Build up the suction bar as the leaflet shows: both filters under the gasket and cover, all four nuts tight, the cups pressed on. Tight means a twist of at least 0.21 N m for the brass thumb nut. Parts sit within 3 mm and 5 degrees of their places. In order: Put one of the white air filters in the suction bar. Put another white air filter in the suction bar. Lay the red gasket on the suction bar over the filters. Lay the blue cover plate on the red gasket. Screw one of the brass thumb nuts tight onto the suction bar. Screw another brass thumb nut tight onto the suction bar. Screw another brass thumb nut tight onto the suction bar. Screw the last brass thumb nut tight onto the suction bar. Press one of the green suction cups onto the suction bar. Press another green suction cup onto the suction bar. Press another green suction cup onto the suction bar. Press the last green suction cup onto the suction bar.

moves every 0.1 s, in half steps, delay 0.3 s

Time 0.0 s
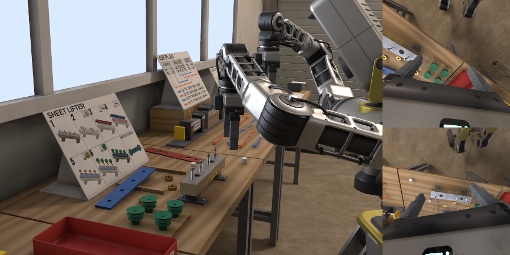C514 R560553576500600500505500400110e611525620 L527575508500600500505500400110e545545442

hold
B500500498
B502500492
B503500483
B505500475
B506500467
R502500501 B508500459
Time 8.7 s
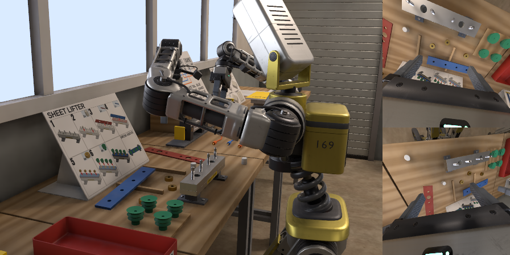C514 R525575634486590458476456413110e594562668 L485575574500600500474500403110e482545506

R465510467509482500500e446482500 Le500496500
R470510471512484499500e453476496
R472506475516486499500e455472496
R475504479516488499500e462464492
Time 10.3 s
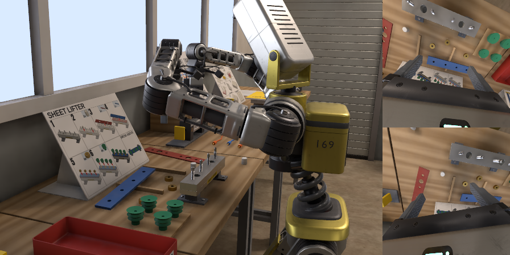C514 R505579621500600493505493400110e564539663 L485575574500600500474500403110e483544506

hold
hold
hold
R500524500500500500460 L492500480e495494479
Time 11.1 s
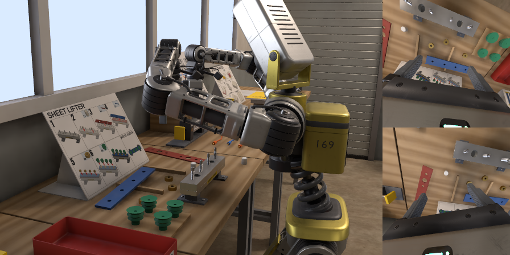C514 R504583622500600500505500400084e563537662 L483575571500600500474500403110e482544504

R500622500 L452496386e512486392
R501606503 L455498393e512508405
R501582503 L460500402e513516420
R500556500 L470500427e512512441
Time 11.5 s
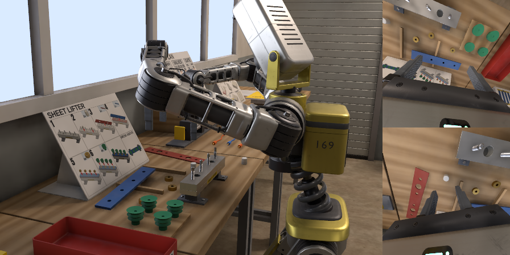C514 R503603622500600500505500400044e562544664 L475575553500600500474500403110e483537483

R500534500 L479500452
R499516502 L489500477
hold
hold
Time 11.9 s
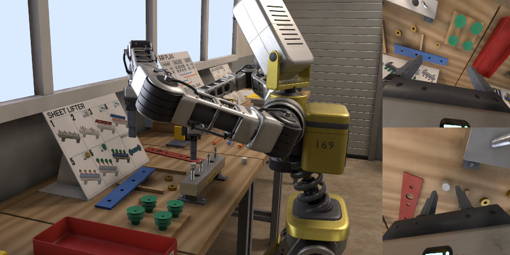C514 R504622622500600500505500400044e560550664 L467575532500600501474501403110e485539465

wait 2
R503508499
R503514499
R502516501
R500514500
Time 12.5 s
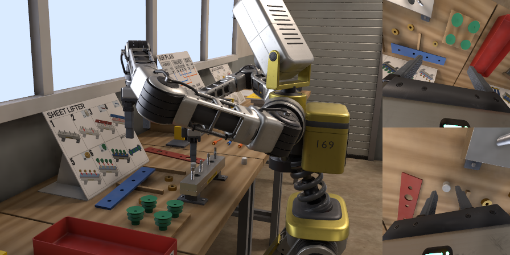C514 R504624623500600500505500400044e559551664 L465575529500600500474500403110e486540463

R501510498
R501508498
R500506500
R500504500
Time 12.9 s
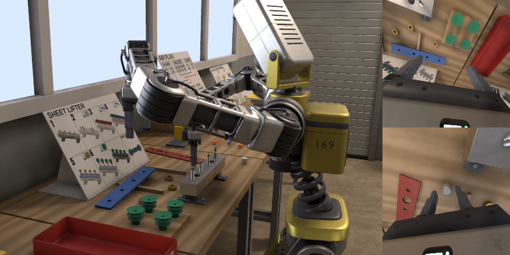C514 R504627623500600500505500400044e559552665 L465575529500600500474500403110e486540463

hold
hold
R500500500498500499470
hold
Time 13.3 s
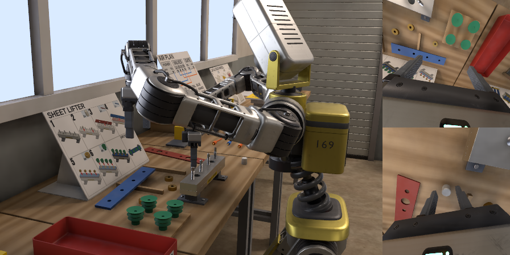C514 R504629622500600500505500400044e559553664 L465575529500600500474500403110e486540463

hold
hold
hold
R502500501500500500493
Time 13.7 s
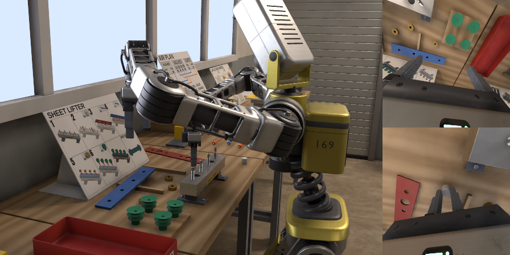C514 R504629622500600500505500400021e559553665 L465575529500600500474500403110e486540463

hold
R500500500
hold
R498496499
R500480496500498500500
R501458485502492501500
R504436462500484500500
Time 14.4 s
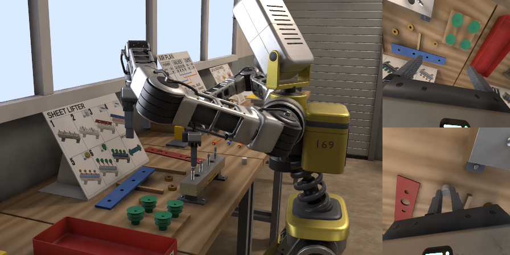C514 R504629622500600500505500400021e559553665 L465575529500600500474500403110e486540463

R505420436500478500500
R504414412500472500500e457448470
R504418394500468500500e441442457
R504430388500464500500e433446446
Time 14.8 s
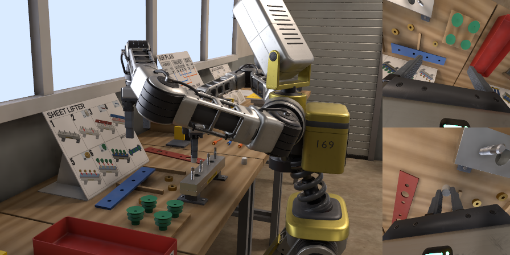C514 R505618616500600500513500401021e558550664 L465575529500600500474500403110e486540463

R506440385499464497500e430450438
R504454381498466499500e428458426
R501470377498466499500e428466417
R504498379498470499500e428480412
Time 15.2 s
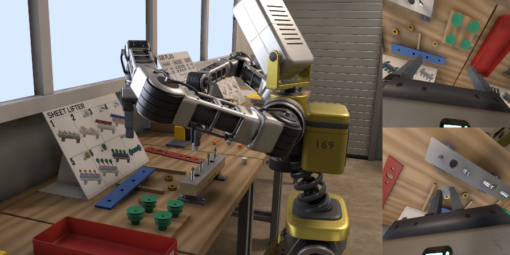C514 R505602596499600501535501406021e546538655 L465575529500600500474500403110e486540463

R508524390497474501500e433496415
R505546422497484501500e449512436
R501556458497492501500e465522462
R497546483 L500500500
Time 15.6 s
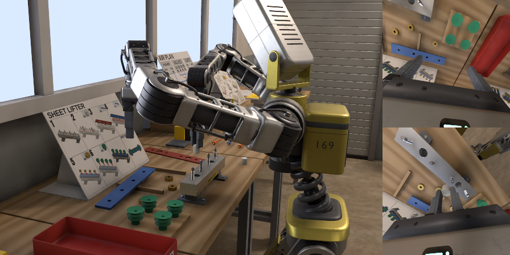C514 R506597567501600501559500419021e530530637 L465575529500600500474500403110e486540463

R498528495500500500500
R501512498
R500504500
hold
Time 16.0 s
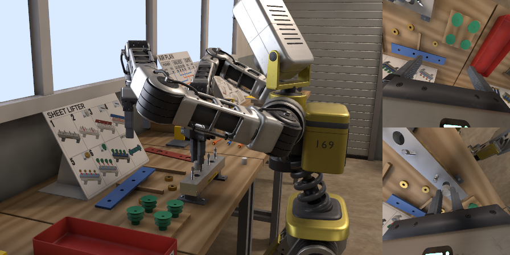C514 R507606558500600500564500423021e521533627 L465575529500600500474500403110e486540463

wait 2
R499504502
R497508501
R500510500
R500512500
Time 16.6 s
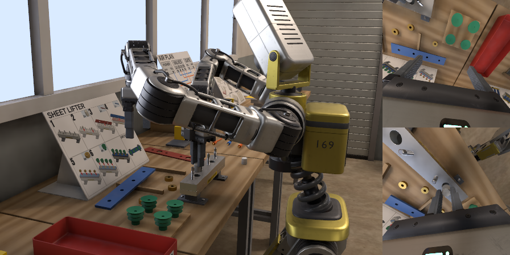C514 R507608558500600500564500423021e520534626 L465575529500600500474500403110e486540463

R500512500
R500512500
R500510500
R500510500
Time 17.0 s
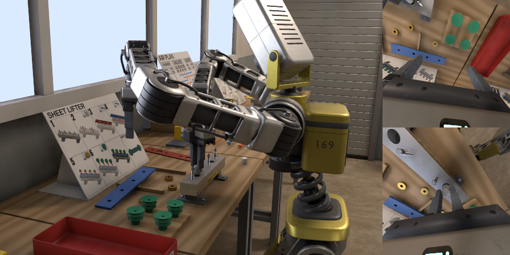C514 R507609558500600500564500423021e520535626 L465575529500600500474500403110e486540463

R500512500
R500512500
R500510500
R500510500
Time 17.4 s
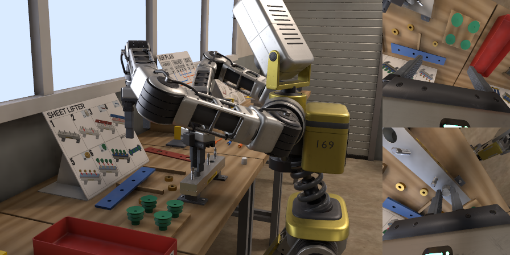C514 R507612558500600500564500423021e519536626 L465575529500600500474500403110e486540463

R500510500
R500508500
R500506500
hold
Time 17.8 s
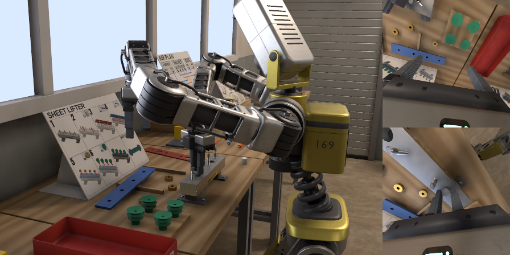C514 R507615558500600500564500423021e518538626 L465575529500600500474500403110e486540463

hold
hold
R500498500500500500514
R500498500500500500511
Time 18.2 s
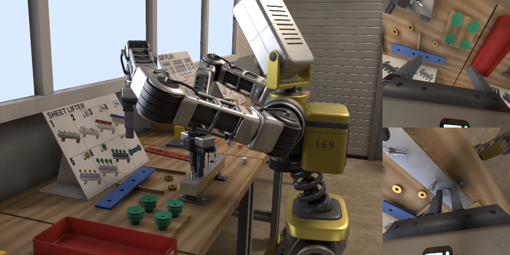C514 R507616558500600500564500423021e518538625 L465575529500600500474500403110e486540463

R500500500
hold
hold
hold
R502482501
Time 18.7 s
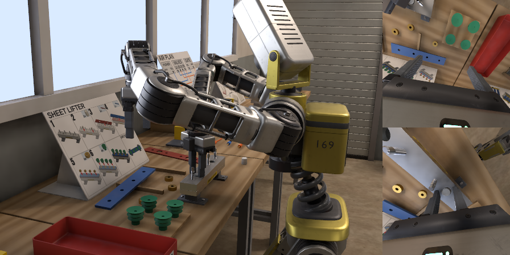C514 R507616558500600500564500423032e518538625 L465575529500600500474500403110e486540463

R505462507500500500512
R515440528e533466532
R529430550500504500500e552462553
R546442579502520496500e568472574
R557466600504538493500e583488589
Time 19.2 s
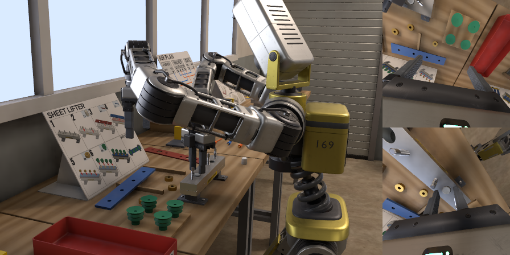C514 R507613558500600500564500423034e520536627 L465575529500600500474500403110e486540463

R562488609504552491500e594502589
R564502610505562489500
R564514610504568487500
R561522611503570486500
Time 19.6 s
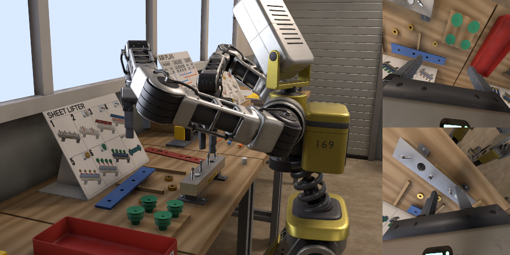C514 R516600575502600501551499414044e535530642 L465575529500600500474500403110e486540463

R560528608503572486500e635568565
R562532605501572485500e646584548
R561538602498568486500e648602530
R557546600497566487500e647610506
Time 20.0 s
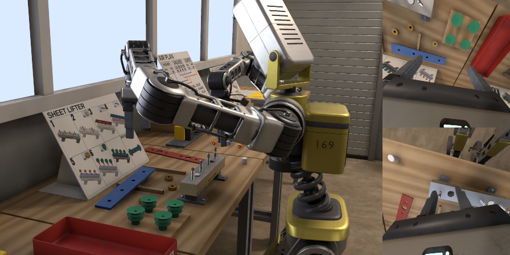C514 R530602599511599499504499400044e560539661 L465575529500600500474500403110e486540463

R555552597496560489500
R553552591496548489500
R547548577499530493500e589546464
R537542561502514496500e561516472
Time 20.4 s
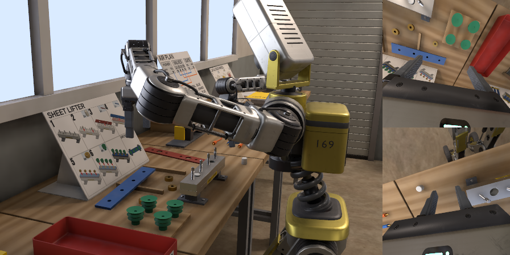C514 R543610621518598489453498412044e593560668 L465575529500600500474500403110e486540463

R524532541504506497500e535504484
R513522524e520500492
R505510512
hold
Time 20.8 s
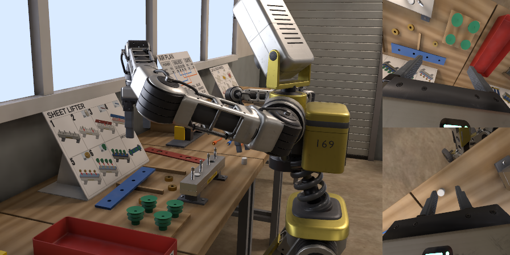C514 R552619636518597482434498425044e614573660 L465575529500600500474500403110e486540463

hold
hold
R500508500
R500516500
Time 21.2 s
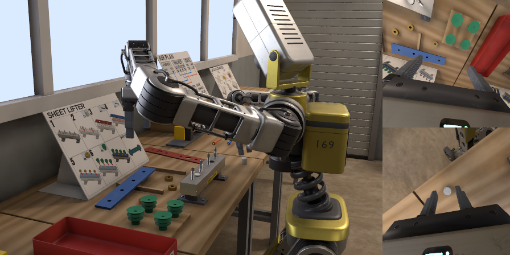C514 R555623641519597482432500426044e616573659 L465575529500600500474500403110e486540463

R500518500
R498516499
R498512499
R501510503
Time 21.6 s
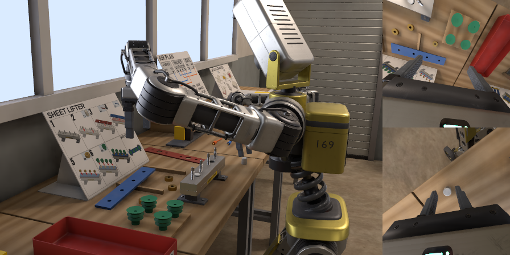C514 R555625641519597483432500426044e616572659 L465575529500600500474500403110e486540463

R501508503
R500506500
hold
hold
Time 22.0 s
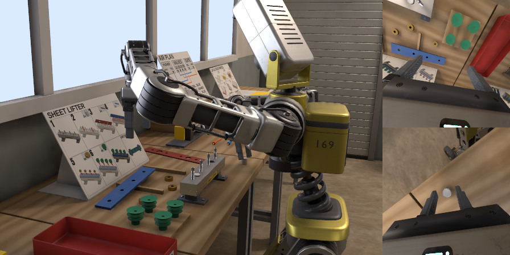C514 R555628641519597483432500426044e616572659 L465575529500600500474500403110e486540463

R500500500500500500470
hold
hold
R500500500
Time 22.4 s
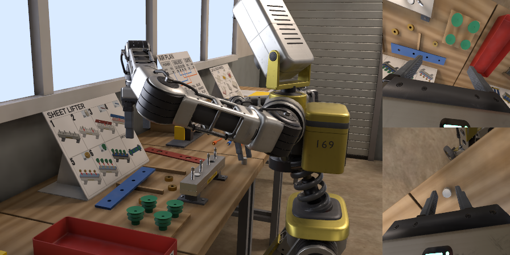C514 R555629641519597483432500426044e616572659 L465575529500600500474500403110e486540463

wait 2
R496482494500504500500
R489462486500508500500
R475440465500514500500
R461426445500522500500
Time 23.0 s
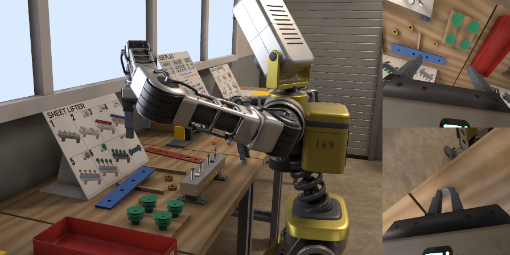C514 R555628641519597483432500426021e616572659 L465575529500600500474500403110e486540463

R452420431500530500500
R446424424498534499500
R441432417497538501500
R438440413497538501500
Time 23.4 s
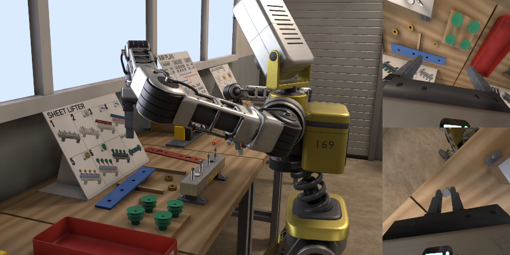C514 R550616633517597481425500434022e610569663 L465575529500600500474500403110e486540463

R433450406497538501500
R428464403497536501500e386428492
R429494409497532501500e391434481
R436524421499528502500e403458476
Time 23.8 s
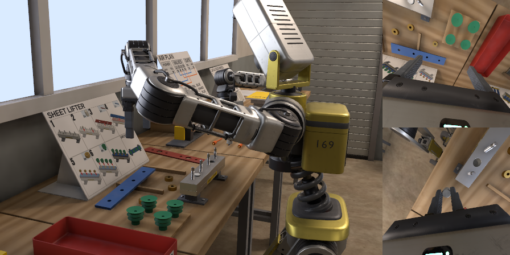C514 R535599613510597477408500460021e590559668 L465575529500600500474500403110e486540463

R460544446497518501500e433486482
R480548472
R492540489499502502500
R497528496
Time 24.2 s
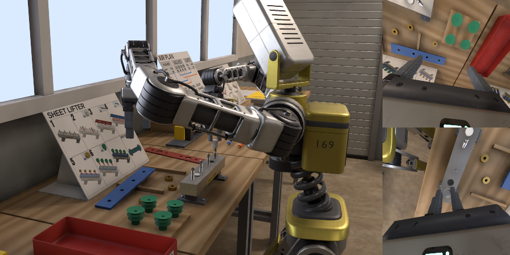C514 R522599596506597476402501480021e566545665 L465575529500600500474500403110e486540463

hold
R500504500
hold
hold
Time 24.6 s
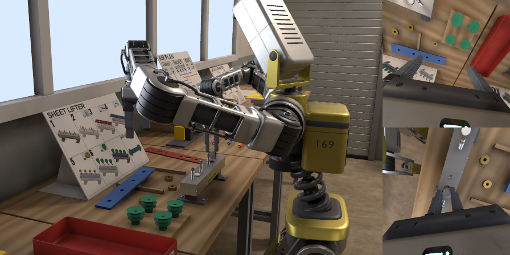C514 R520607592504597475401500483021e560547664 L465575529500600500474500403110e486540463

hold
R500504500
R503510499
R503512499
R500510500
R500510500
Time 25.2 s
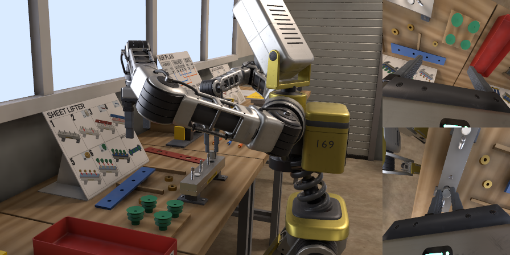C514 R520608592504597475401500483021e560547664 L465575529500600500474500403110e486540463

R500510500
R500510500
R502510501
R502510501
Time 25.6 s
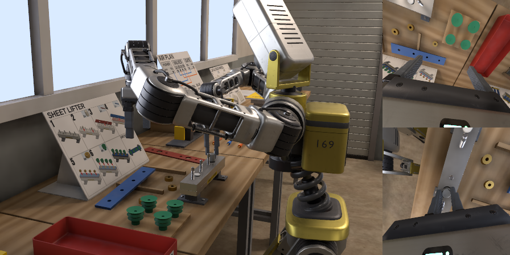C514 R520610592504597474401500483021e560548664 L465575529500600500474500403110e486540463

R500510500
R500510500
R500508500
R500508500
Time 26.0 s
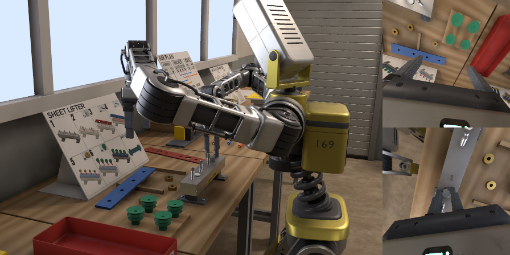C514 R520613592504597474401500483021e560549664 L465575529500600500474500403110e486540463

R500510500
hold
hold
hold
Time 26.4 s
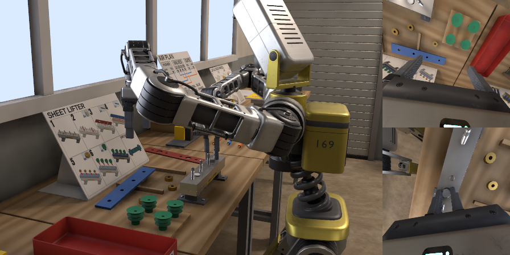C514 R520615592504597474401500483021e559550664 L465575529500600500474500403110e486540463

R500500500500500500515
R500500500500500500511
hold
hold
hold
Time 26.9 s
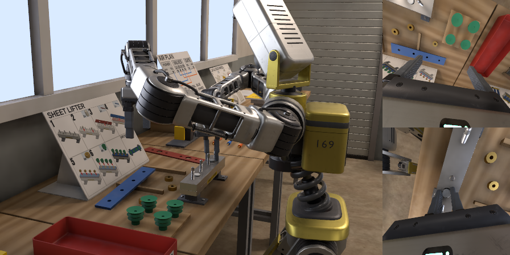C514 R520615592504597475401500483022e559550664 L465575529500600500474500403110e486540463

hold
R499484502500496500500
R496464507502492501540
R486444529506486501540
R473438554508480502529
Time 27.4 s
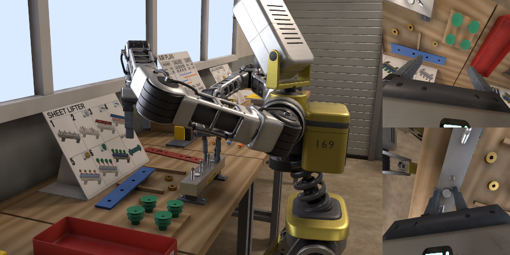C514 R520615592504597475401500483032e559550664 L465575529500600500474500403110e486540463

R460460580508472502500e521492504
R450490600510466503500e514502503
R446514607511462505500e507512504
R445530609513462506500e500516504
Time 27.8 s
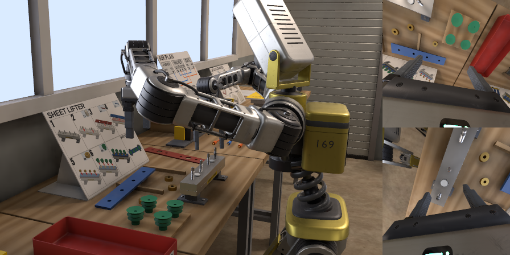C514 R517604599506598479404500473078e562547664 L465575529500600500474500403110e486540463

R445540609513462506500e495516502
R445546606512460508500e489514499
R442548603511462510500
R443548601509464509500
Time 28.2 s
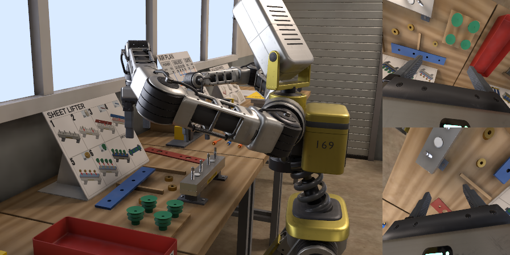C514 R505606622507599487415499448078e564549665 L465575529500600500474500403110e486540463

R446554598509468509500
R452556592507472508500
R460550576506482505500
R469544558504492504500
